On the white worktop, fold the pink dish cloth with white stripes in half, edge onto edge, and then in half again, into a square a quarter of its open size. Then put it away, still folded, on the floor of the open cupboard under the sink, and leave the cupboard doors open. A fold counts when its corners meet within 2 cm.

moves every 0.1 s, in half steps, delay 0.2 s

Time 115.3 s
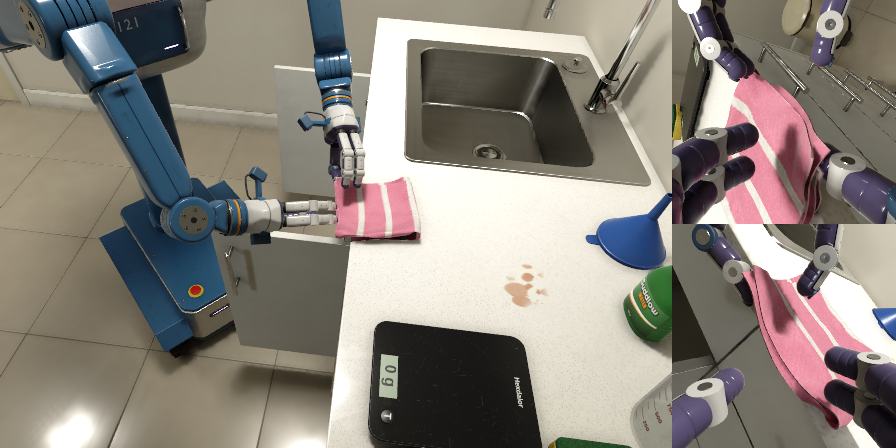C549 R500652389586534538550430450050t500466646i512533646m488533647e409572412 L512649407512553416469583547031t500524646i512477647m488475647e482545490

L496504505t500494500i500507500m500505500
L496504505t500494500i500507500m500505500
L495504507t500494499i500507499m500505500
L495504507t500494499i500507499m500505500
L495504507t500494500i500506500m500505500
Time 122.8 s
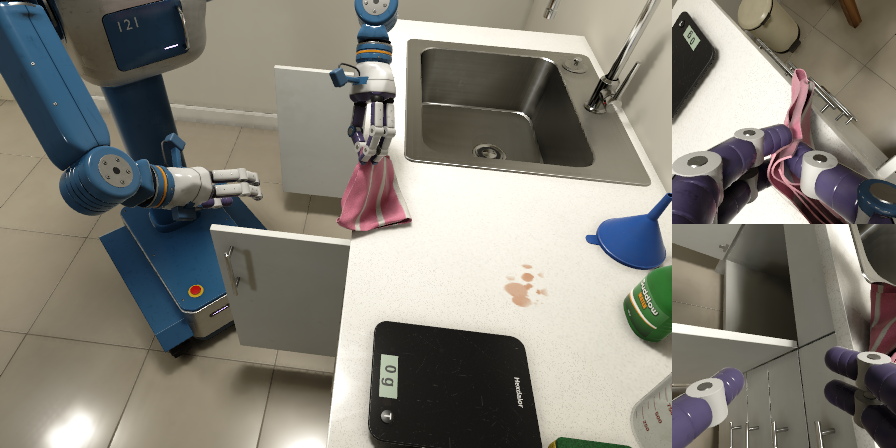C549 R467636385557562554579440486050t500466646i512533646m488533647e390551409 L520625400497577436446553566000t500508646i512497647m488495647e476536496

hold
hold
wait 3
L496490499500500504500
L497482497503502508500
L498476495507502509500
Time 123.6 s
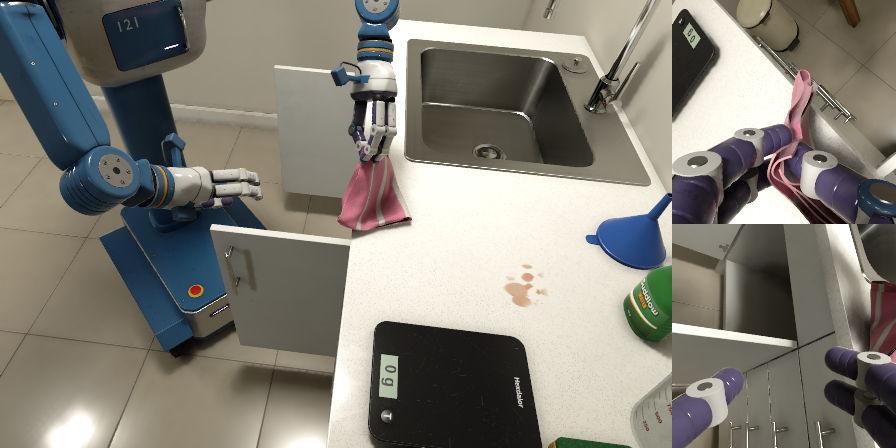C549 R467636385557562554579440486050t500466646i512533646m488533647e390551409 L521624400497577437446552566000t500508646i512497647m488495647e475536496

L500470496511500511500
L501460496516498515500
L503452499520496519500
L503442503524494520500
L499436508524494520500
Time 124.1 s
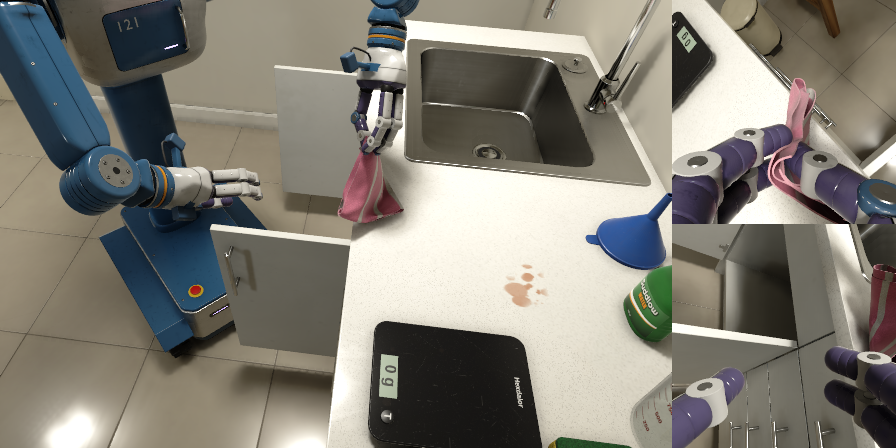C549 R467636385557562554579440486050t500466646i512533646m488533647e390551409 L521617398489582444440539570000t500508646i512497647m488495647e476538494

L490430515525494523500
L475432524523496524500
L460450540517496522500i500527483
L449470553513496516500
L446496560509494510500
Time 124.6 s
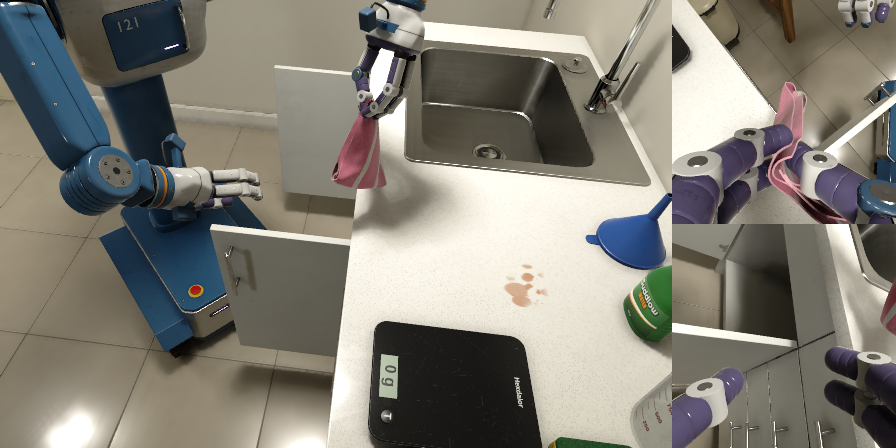C549 R467636385557562554579440486050t500466646i512533646m488533647e390551409 L519601401474589462432511572000t500508646i512497647m488495646e478542489

L447516563504494506500
L455532564503492503500
L462542562501490503500
L470552559501490503500
L477558558504490501500
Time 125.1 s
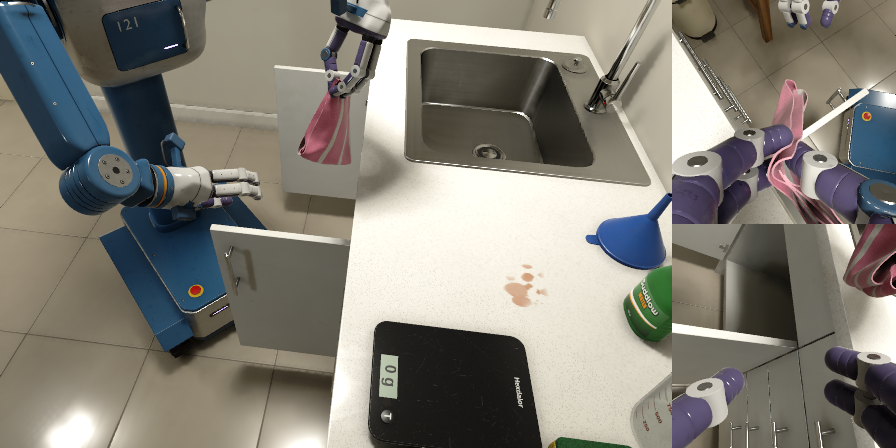C549 R467636385557562554579440486050t500466646i512533646m488533647e390551409 L506604417470589465427502568000t500508646i512497647m488495646e471532500

L480562555506492502500
L479564552505492504500
L477564551503492503500
L475560552502490501500
L472558558501488498500
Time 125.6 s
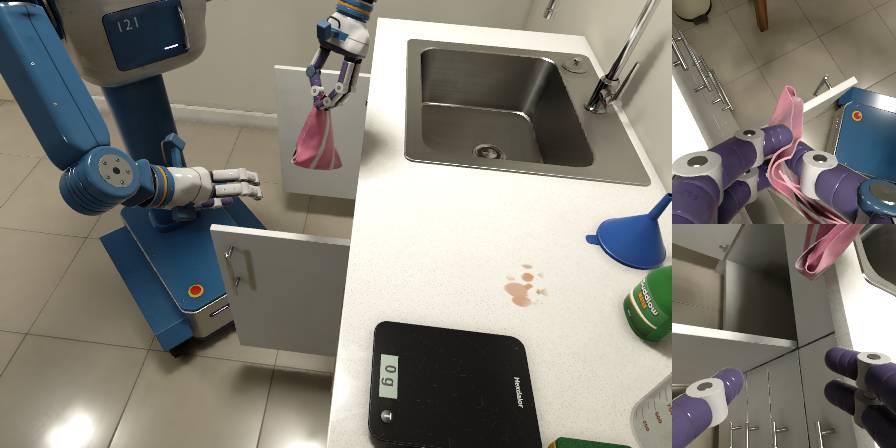C549 R467636385557562554579440486050t500466646i512533646m488533647e390551409 L500620430470589465422498562000t500508646i512497647m488495646e471528511

L472552560501488498500
L476552559501486498500
L482550555503486497500
L487546549503486497500
L488538540503488499500
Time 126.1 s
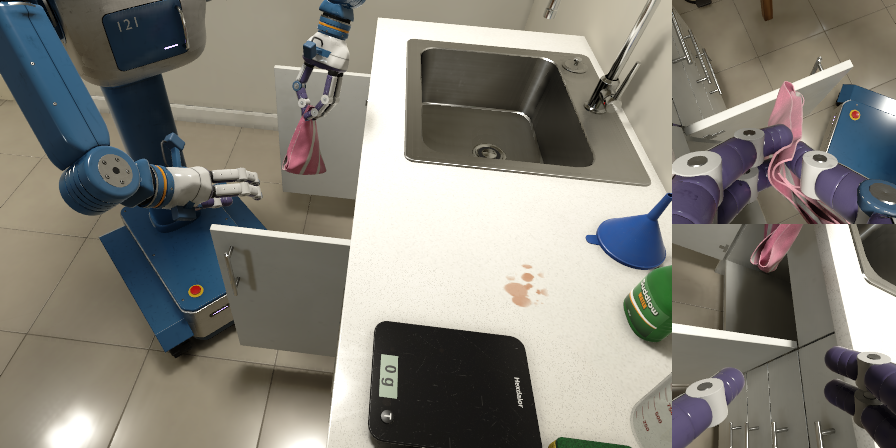C549 R467636385557562554579440486050t500466646i512533646m488533647e390551409 L494635444475589461415499553000t500508646i512497647m488495647e476528522

L491526533501490498500
L492516525501492498500
L495508517
hold
hold
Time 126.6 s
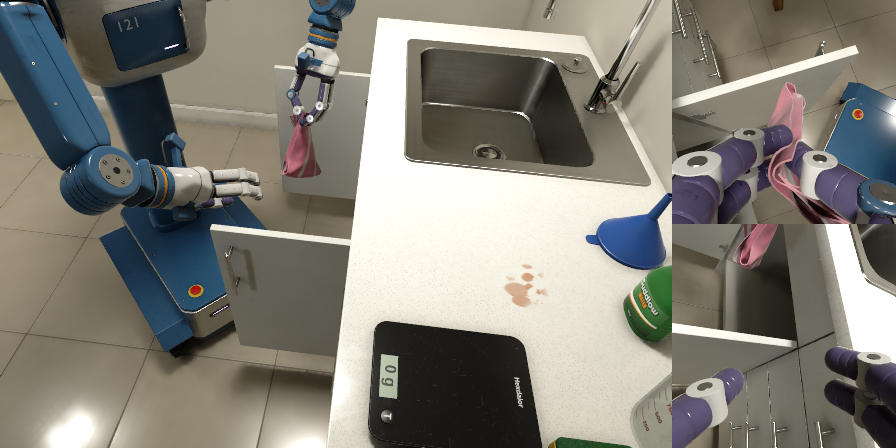C549 R467636385557562554579440486050t500466646i512533646m488533647e390551409 L491644450479589460411500546000t500508646i512497647m488495647e483531530

L503496510
hold
hold
hold
hold
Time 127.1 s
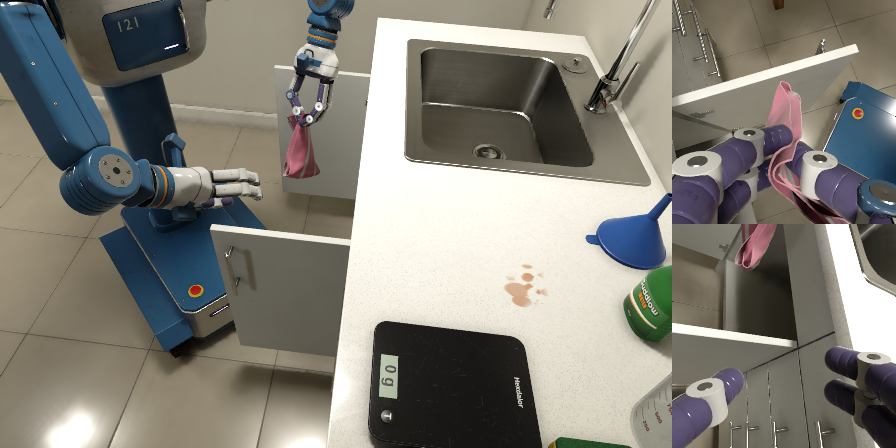C549 R467636385557562554579440486050t500466646i512533646m488533647e390551409 L491644450479589460411500546000t500508646i512497647m488495647e483531530

hold
hold
hold
hold
hold
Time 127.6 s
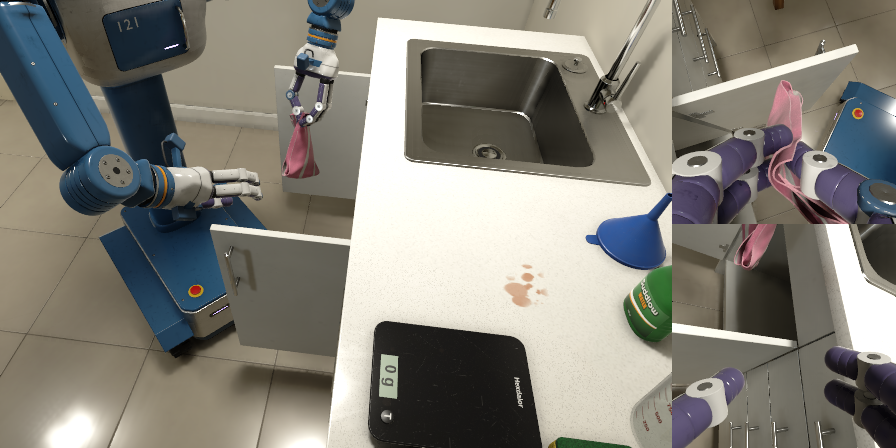C549 R467636385557562554579440486050t500466646i512533646m488533647e390551409 L491644450479589460411500546000t500508646i512497647m488495647e483531530

R497500503 L503498510
R497504503 L503504510
R497510503e517552479 L503510510e512522464
R499518504e518560481 L503518510e510532465
R499526504e518568481 L501524509e508538464
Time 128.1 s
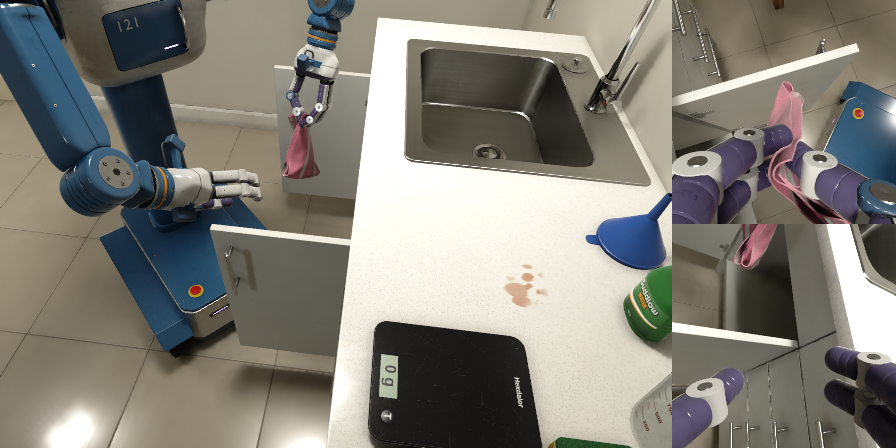C549 R466637385557562554579440486050t500466646i512533646m488533647e390552409 L491645450479589460411500546000t500508646i512497647m488495647e483532529

R499532504e518574481 L501532509e509544463
R497538503e516580481 L501538509e510550463
R497544503e517584479 L503544510e513554462
R497550503e520586478 L503550510e515556458
R499552504e520586478 L503552510e515556458
